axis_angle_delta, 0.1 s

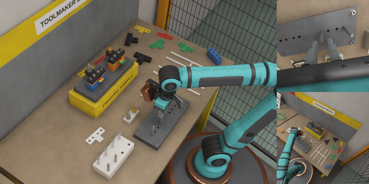R 349 147 117, 0 0 -100, 14 99 0, 24. Camera 147 1043 1292, 22 -62 -76, -91 -41 7

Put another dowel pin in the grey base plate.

position: 1.3 3.6 2.2; rotation: -0.40 0.88 0.23 0.1
